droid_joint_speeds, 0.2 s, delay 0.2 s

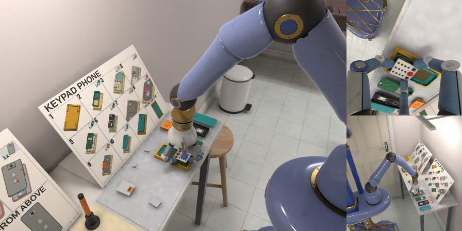R joints -13 39 -12 109 13 33 -8, 501 30 820, 0 0 -100, 100 1 0, 44, tips 0 -31 133, 26 14 132, -26 14 132. Torso joints 524. Base. Camera 264 512 1467, 37 -66 -65, -88 -48 -1

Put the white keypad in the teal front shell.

[0.00, -0.02, 0.00, 0.02, 0.00, 0.01, -0.01, 0.68, 0.000, 0.000, 0.000, 0.026, 0.010, 0.008, -0.026, 0.006, 0.007, 0.000, 0.000, 0.000, 0.00]
